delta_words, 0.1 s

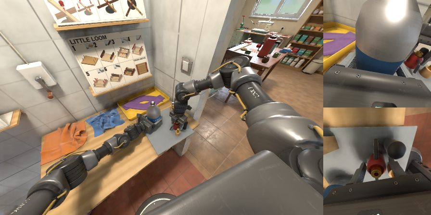R 106 623 451, 0 100 0, 70 0 -72, 64. L -48 601 509, 64 17 75, 76 0 -65, 92. Base. Head -22 45. Camera 666, 0 70 71, 100 0 0

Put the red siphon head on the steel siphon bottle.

R left 1 away 1 tipnear 1 ccw 1 close 28 L down 1 tipaway 0 close 12 B500500500 E499500
